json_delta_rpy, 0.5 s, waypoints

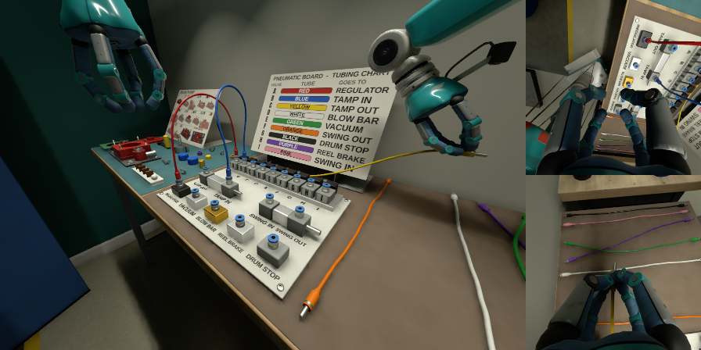R 468 -354 165, -50 -47 -73, -11 87 -49, 2, tips 0 -2 121, 7 0 123, 0 13 123, -12 0 123. L 453 195 235, -4 -9 -99, 95 31 -7, 32, tips 0 22 123, 23 0 123, 0 -23 123, -23 0 123. Base. Head 0 25. Camera 168 0 249, 91 0 -42, 0 -100 0

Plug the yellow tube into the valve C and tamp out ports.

{"right": {"position": {"x": -0.5, "y": -1.6, "z": -0.3}, "grip": 0.00, "thumb": {"thumb_x": 0.0, "thumb_y": 12.1, "thumb_z": -9.0}, "index": {"index_x": -23.5, "index_y": 0.0, "index_z": -16.5}, "middle": {"middle_x": 1.0, "middle_y": -22.0, "middle_z": -14.0}, "ring": {"ring_x": 21.0, "ring_y": 1.0, "ring_z": -14.0}}, "left": {"position": {"x": 0.5, "y": -1.1, "z": -0.1}, "rotation": {"roll": 0.1, "pitch": 0.0, "yaw": 0.0}, "thumb": {"thumb_x": 0.0, "thumb_y": 0.2, "thumb_z": -0.1}, "index": {"index_x": 0.1, "index_y": 0.0, "index_z": 0.0}, "middle": {"middle_x": 0.0, "middle_y": -0.3, "middle_z": -0.1}, "ring": {"ring_x": 0.1, "ring_y": 0.0, "ring_z": 0.0}}, "base": {"forward": -2.2, "left": 12.2, "turn_left": -14.1}}
